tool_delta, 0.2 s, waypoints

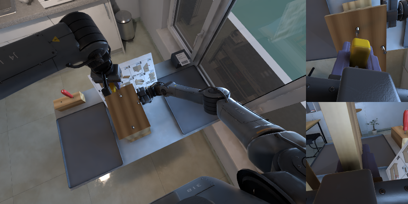R -149 742 258, -91 0 -41, -41 0 91, 20. L -167 511 251, 0 100 0, 100 0 6, 26. Base. Camera 963, 0 94 33, 100 0 0

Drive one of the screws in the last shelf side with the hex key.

R500500500500499500480 L500500503500500500474 B500500500
